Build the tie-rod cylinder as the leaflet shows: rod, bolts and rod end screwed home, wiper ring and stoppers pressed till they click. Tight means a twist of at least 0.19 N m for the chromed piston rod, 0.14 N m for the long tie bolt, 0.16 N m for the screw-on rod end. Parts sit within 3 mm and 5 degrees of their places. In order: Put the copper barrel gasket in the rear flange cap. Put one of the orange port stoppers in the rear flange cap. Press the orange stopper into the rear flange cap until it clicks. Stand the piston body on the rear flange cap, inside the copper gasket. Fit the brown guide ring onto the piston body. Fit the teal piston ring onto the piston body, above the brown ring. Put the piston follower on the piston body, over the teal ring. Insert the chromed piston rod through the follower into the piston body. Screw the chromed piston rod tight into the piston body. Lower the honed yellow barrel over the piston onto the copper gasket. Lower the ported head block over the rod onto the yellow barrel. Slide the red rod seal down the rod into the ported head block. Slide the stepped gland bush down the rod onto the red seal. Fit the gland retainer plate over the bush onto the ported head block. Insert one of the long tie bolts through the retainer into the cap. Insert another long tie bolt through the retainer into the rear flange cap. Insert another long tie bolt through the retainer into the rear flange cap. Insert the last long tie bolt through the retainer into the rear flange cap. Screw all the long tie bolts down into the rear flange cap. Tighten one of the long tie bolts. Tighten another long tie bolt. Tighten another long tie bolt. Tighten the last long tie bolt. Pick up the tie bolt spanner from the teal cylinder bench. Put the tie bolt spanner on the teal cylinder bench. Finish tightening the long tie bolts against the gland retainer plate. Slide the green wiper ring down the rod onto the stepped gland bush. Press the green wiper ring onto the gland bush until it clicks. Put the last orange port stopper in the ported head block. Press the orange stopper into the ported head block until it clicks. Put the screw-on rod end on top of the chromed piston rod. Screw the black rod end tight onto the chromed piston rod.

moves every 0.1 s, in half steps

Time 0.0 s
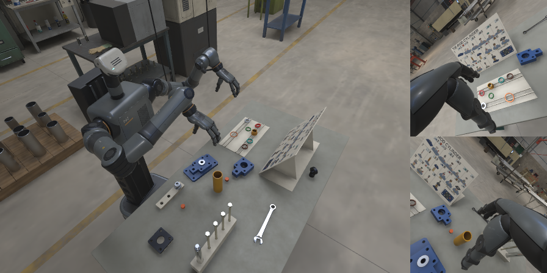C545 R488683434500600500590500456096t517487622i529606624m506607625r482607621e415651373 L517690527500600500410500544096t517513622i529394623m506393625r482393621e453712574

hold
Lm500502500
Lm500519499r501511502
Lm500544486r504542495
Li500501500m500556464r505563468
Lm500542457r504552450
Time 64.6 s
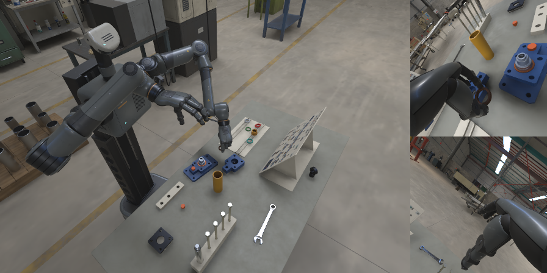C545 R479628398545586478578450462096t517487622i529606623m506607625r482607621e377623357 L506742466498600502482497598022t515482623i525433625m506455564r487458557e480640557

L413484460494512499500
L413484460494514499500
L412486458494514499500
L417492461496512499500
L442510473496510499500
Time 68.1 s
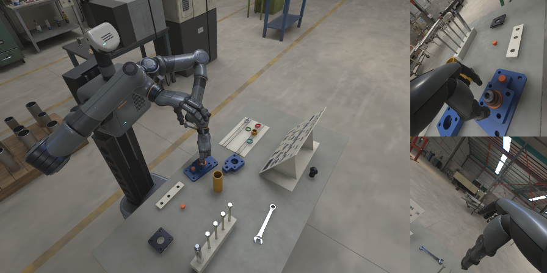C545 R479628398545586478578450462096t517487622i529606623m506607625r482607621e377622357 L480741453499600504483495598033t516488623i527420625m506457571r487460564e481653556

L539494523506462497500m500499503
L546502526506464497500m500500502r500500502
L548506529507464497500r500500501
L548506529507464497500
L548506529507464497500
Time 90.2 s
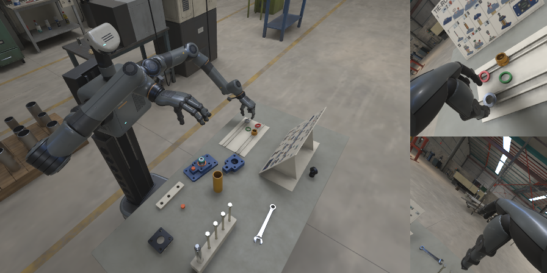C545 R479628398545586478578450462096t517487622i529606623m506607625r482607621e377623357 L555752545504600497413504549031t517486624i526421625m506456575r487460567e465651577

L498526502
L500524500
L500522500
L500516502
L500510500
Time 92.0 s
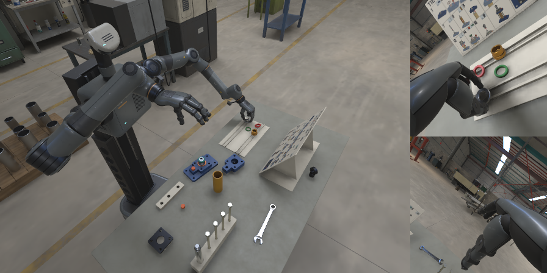C545 R479628398545586478578450462096t517487622i529606623m506607625r482607621e377623357 L555760545504600497413505549019t516479624i526431625m506456574r487460565e466658576

L500498500t502486497m500500497r500500497
L498474500t502489498i499511498m500500497r500500497
L495452495t501496500i500503500m500500497r500500497
L478444472500502500500t500499501i500501501m500500497r500500497
L452450444t500498500i500502500m500500497r500499498
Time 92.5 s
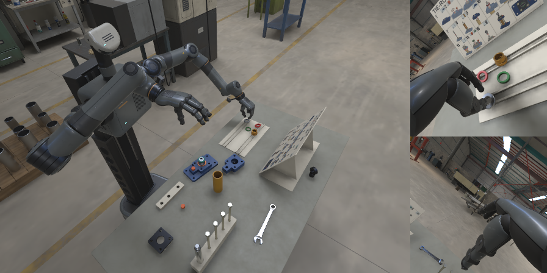C545 R480628398545586478578450462096t517487622i529606623m506607625r482607621e377623357 L553751543504600498413505549006t517471623i525440623m506456569r487460561e464649578

L509512515500498500500t499500501i500500501m500500506r500500506
Lt499498501i500500501
Li500500501
Lt500496501i500502501
Lt500495500i500503500
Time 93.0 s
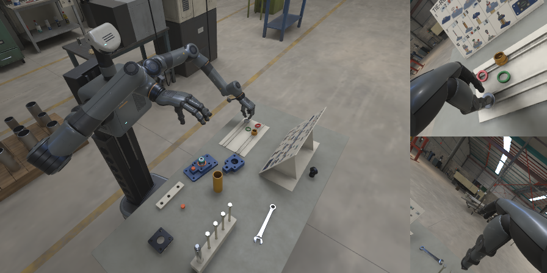C545 R480628398545586478578450462096t517487622i529606623m506607625r482607621e377623357 L554753545504600497413505548003t517468624i525441625m506456575r487460567e465651578

L498496498t500494500i499504500
Lt500494500i499505500
Lt500495500
Lt500503500i500499500
Lt500510500i501490500
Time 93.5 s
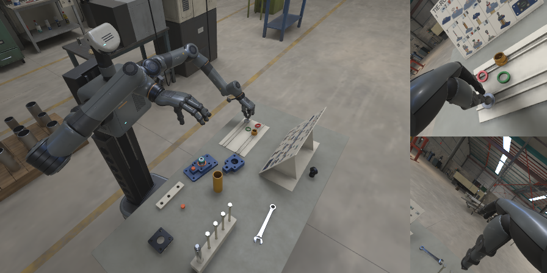C545 R480628398545586478578450462096t517487622i529606623m506607625r482607621e377623357 L554753545504600498413505548000t517461624i524446625m506456575r487460567e465651578

Lt500516500i501485500
Lt500518500i502482500
Lt500516500i501484500
Li501489500
hold
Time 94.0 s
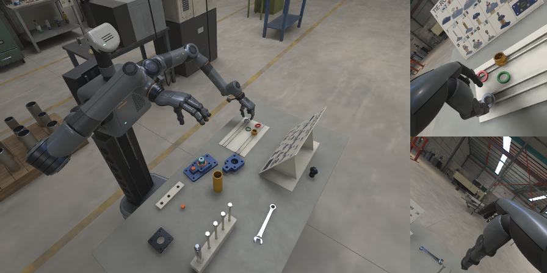C545 R479628398545586478578450462096t517487622i529606623m506607625r482607621e377623357 L554753545504600498413505548025t517482624i526425625m506456575r487460567e465651578

hold
hold
hold
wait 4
L500500500
L500512502
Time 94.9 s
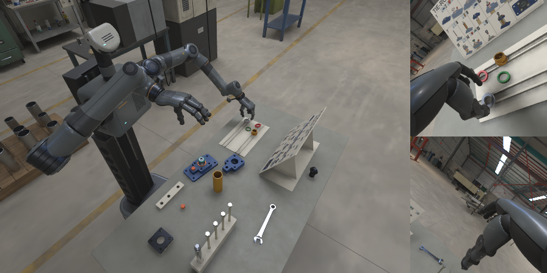C545 R479628398545586478578450462096t517487622i529606623m506607625r482607621e377623357 L554753545504600498413505548030t517485624i526422625m506456575r487460567e465651578

L501526506500500502500
L503528506
L502522502
L500516500
L500510500
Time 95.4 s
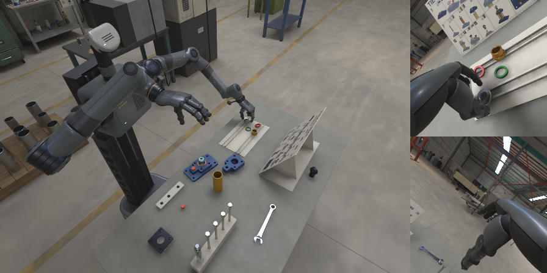C545 R480628398545586478578450462096t517487622i529606623m506607625r482607621e377623357 L555759545503600498413504549030t517485624i526422625m506456575r487460567e466656576

hold
hold
hold
L500502500t500493500i499505500
hold
L500504500t500493500i499505500
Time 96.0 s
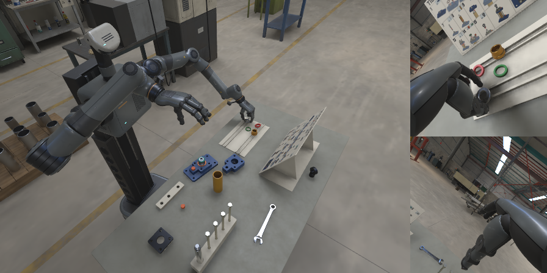C545 R479628398545586478578450462096t517487622i529606623m506607625r482607621e377623357 L555760546503600498413504548022t517480624i526426625m506456575r487460567e466657576

Lt500495500i499505500
L500504500t500495500i499505500
Lt501497499i500503499
Lt501493498i500507498m500500498r500500498
Lt501488497i499512497m500500497r500500497
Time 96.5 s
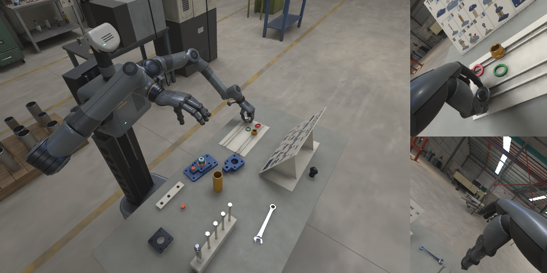C545 R479628398545586478578450462096t517487622i529606623m506607625r482607621e377623357 L555760546503600498413504548019t517478623i526428625m506456574r487460566e466658576

Lt501487497
Li499513497m500500497r500500497
L498496500t503487497m500500497r500500497
L498472498500502500500m500500497
L495446493500506500500m500500497r500500497
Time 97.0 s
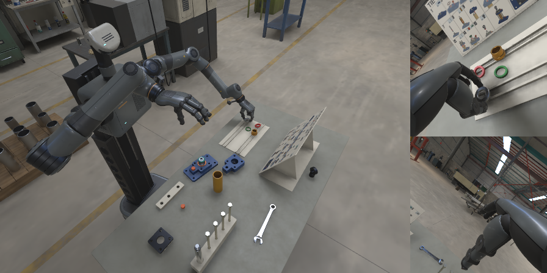C545 R480628398545586478578450462096t517487622i529606623m506607625r482607621e377623357 L554758545503600498413504549018t516477623i526428625m506456570r487460562e466656576

L476440470500514500500
L453450446500522500500m500500497r500500497
L437468429500524500500
L431482420500522502500m500500497r500499498
L429490416500522502500
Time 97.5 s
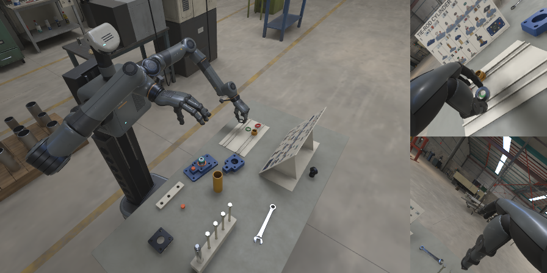C545 R479628398545586478578450462096t517487622i529606623m506607625r482607621e377623357 L540747528503600498424504565018t516477623i526428625m506456565r487459558e462644580

L431490418500522500500
L429490418500524500500t503488498m500499498r500499499
L429490418500522502500
L429488418498522502500
L429490416498522500500
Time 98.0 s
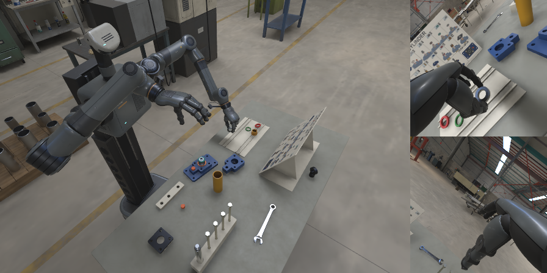C545 R479628398545586478578450462096t517487622i529606623m506607625r482607621e377623357 L521744505502600497440504580019t516477623i526429625m506455563r487458557e463640579

L431490418500522500500
L431490418500524502500
L429488418500524502500
L429490418500522500500
L431490418498522500500
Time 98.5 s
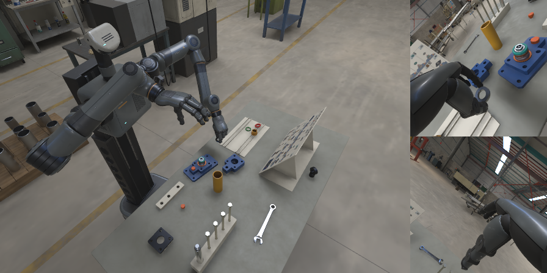C545 R479628398545586478578450462096t517487622i529606623m506607625r482607621e377623357 L502741482502600497458503591019t516477623i526429625m506455563r487458557e469638572

L429488416498522502500
L429488416500522502500e539492448
L429490418500522500500e539496439
L429490418500522500500
L434492421500522500500
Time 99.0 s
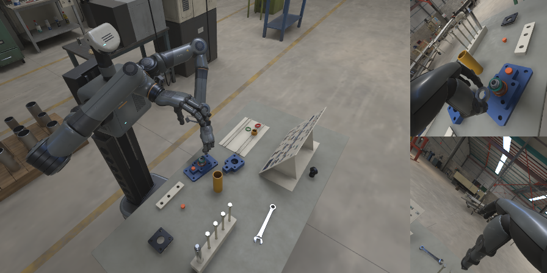C545 R479628398545586478578450462096t517487622i529606623m506607625r482607621e377623357 L483738460500600497478503597019t516477623i526429625m506455563r486458557e479637558

L450510442500520500500
L471528467498516500500
L489522486498508500500
hold
L498500502
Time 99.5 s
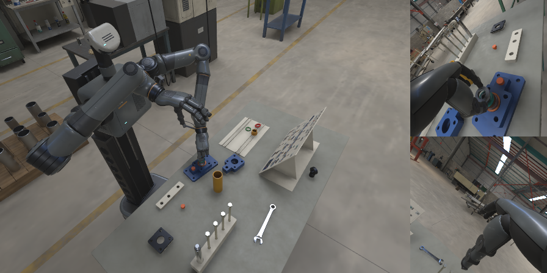C545 R480628398545586478578450462096t517487622i529606623m506607625r482607621e377623357 L478742453500600496487504599019t516477623i526429625m506455563r486458557e484641550

hold
L500500500
L504502501
L505506503
L503506504
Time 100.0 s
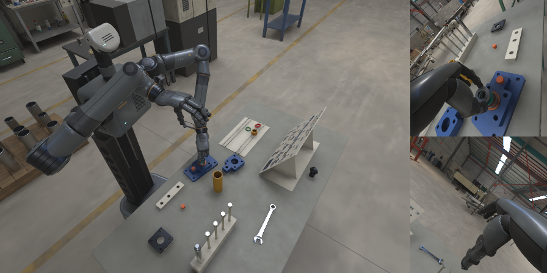C545 R480628398545586478578450462096t517487622i529606623m506607625r482607621e377623357 L478743454500600496487504599019t516477623i526429625m506455563r487458557e483642550

L500504502
L500506500
L500510500
L500512500
L500510500
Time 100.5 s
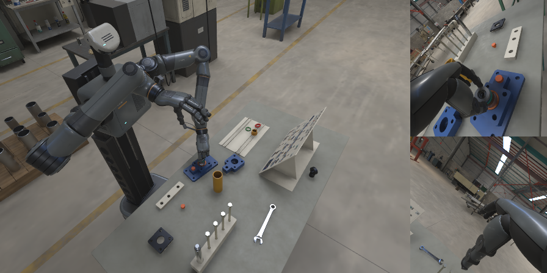C545 R479628398545586478578450462096t517487622i529606623m506607625r482607621e377623357 L478745453500600496487504599019t516477623i526428625m506455563r486458557e484644550

hold
hold
hold
hold
hold
R500500502
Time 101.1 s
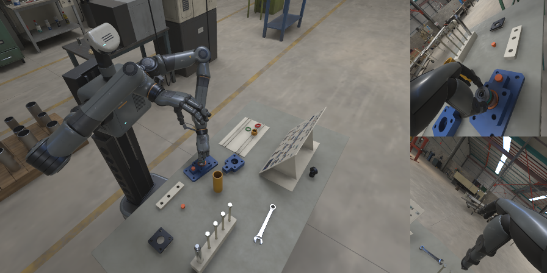C545 R479628398545586478578450462096t517487622i529606623m506607625r482607621e377623357 L478746453500600496487504599018t516477623i526428625m506455563r486458557e484645550

R502504508506498499500
R503508518512496500500
R505512527520494500500
R508516539531490500500e504506499
R508518551541488502500e502506498
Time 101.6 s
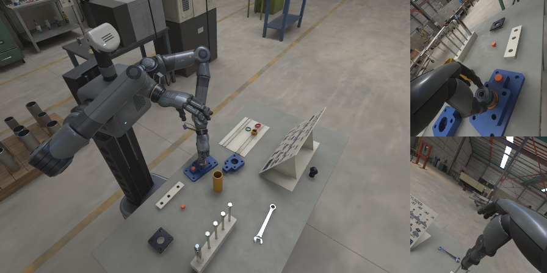C545 R481632406546589498580458458096t517487622i529606623m506607625r482607621e378624357 L478746453500600496487504599018t516477623i526428625m506455563r486458557e484645550

R506516560551488502500e506510499
R506512570562490502500e507514497
R505504578572490504500e509518496
R503494581581490507500e509522496
R502480581589494509500e509522496
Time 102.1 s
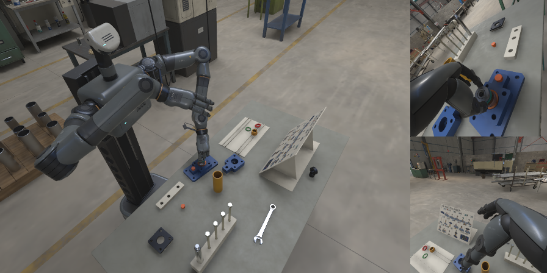C545 R482633426540577550585489449096t517487622i529606623m506607625r482607621e380628356 L478746453500600496487504599018t516477623i526428625m506455563r487458557e484645550

R500462575601498515500e507520497
R504444564612500519500e507524497
R511428545619504524500e509530496
R520414517626508529500e507536495
R531404480632512529500e503542493
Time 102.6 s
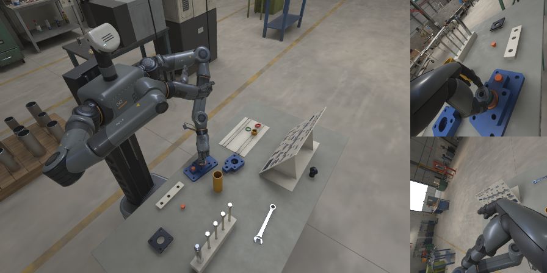C545 R484614442534501594579554471096t517487622i529606623m506607625r482607621e383635355 L478746454500600496487504599018t516477623i526428625m506455563r487458557e484645550

R542402435638516528500e497542494
R553414386639522526500e493548495
R562440337639528526500e487552494
R564480296641536525500
R560526262639544526500
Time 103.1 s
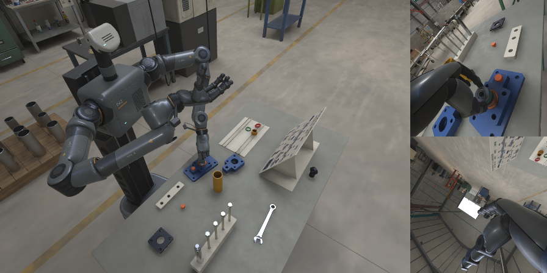C545 R502593398564424512563561549096t517487622i529606623m506607625r482607621e381647354 L478746454500600496487504599018t516477623i526428625m506455563r487458557e484645550

R544580247638550526500e475554499
R523634239636558529500e469550500
R493686255632564531500e468550502
R462724281627570532500e468546504
R430750318619572536500e471544506
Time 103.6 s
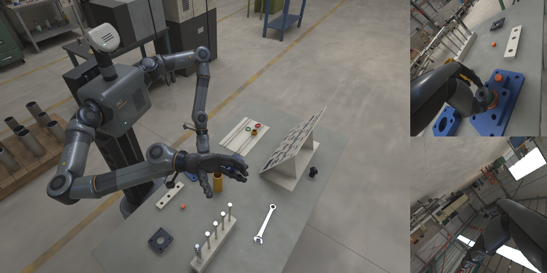C545 R502641330552497415585512551096t517487622i529606623m506607625r482607621e373660354 L478746453500600496487504599018t516477623i526428625m506455563r486458557e484645550

R404750364609572536500
R395722408598566534500
R406668447585554528500
R430614475574540522500
R456568496566528514500
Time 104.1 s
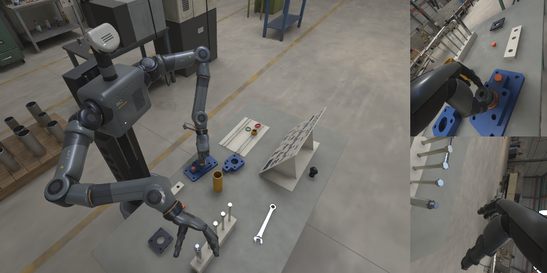C545 R477691312501573432599511513096t517487622i529606623m506607625r482607621e367666355 L478746453500600496487504599018t516477623i526428625m506455563r486458557e484645550

R479536508558518505500
R491516514551512500500
R496506519547508499500
R501500524544504497500
R503494528540502496500
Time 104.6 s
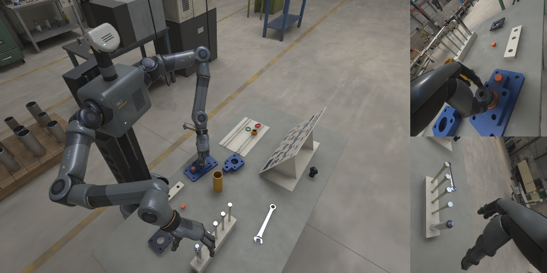C545 R475696318496596472599507509096t517487622i529606623m506607625r482607621e371666355 L478746453500600496487504599018t516477623i526428625m506455563r486458557e484645550

R505490526534502495500
R505490524530500496500e508492498
R504490522526498495500e506488497
R502488520522498496500
R501490516516500497500
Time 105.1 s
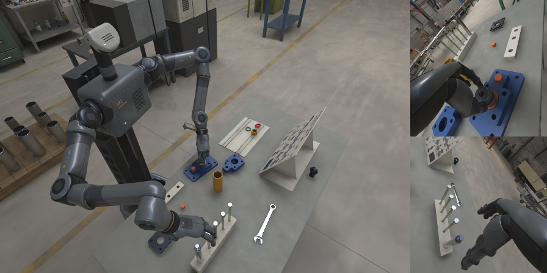C545 R477693325499600496599501511096t517487622i529606623m506607625r482607621e373665355 L478746453500600496487504599018t516477623i526428625m506455563r487458557e484645550

R502494510512500498500
R501496506
R500498502
hold
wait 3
Rr501490501
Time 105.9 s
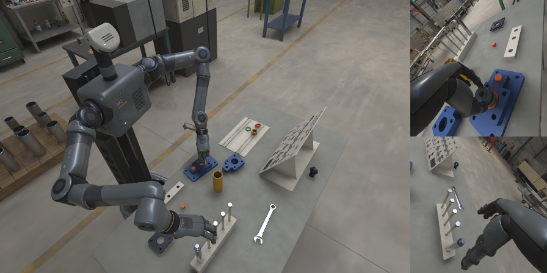C545 R477692326500600500599500511096t517487622i529606623m506607625r482607621e373665355 L478746453500600496487504599018t516477623i526428625m506455563r486458557e484645550

Rr504458495
Rr505437468
Rr504448449
Rr501476454
hold
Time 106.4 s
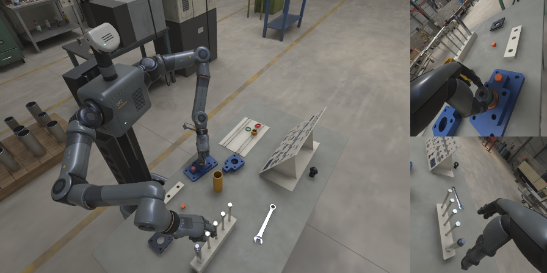C545 R477692326500600500599500511096t517487622i529606623m506607625r487540575e373665355 L478746453500600496487504599018t516477623i526428625m506455563r487458557e484645550

Rr500500492
Rm500499500r500500497 Lr500499500
R500510500t500506502i499494501m500494500 Lt501494499i499506499
R500526502t500511502i499489501m500488500 Lt500501500i500499500r500501500
R500544502t500512502i499489501m500488500 L500498500r500501500
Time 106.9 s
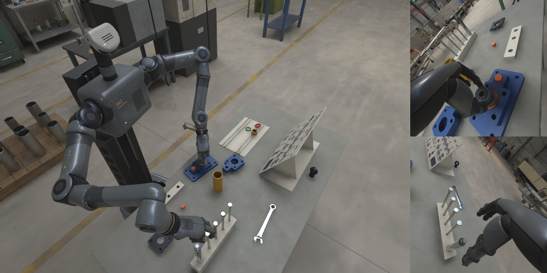C545 R477695326500600500599500511092t517492623i528599625m506601625r487540567e373666355 L478746454500600496487504599019t516477624i526427625m506455563r486457557e484645550

R500558500t500512500i499488500m500488500 L500496500t500502500i500499500
R498556500t500510499i499488500m500488500 Lt500502500i500499500
R498546500t500509499i499489500m500488500 L500496502t500503500i500497500
R500526500t500511500i499489500m500488500 L500486502t501508500i501493500m500501505r500501504
Rt500513500i499489500m500488500 L500472500m500500506r500502506
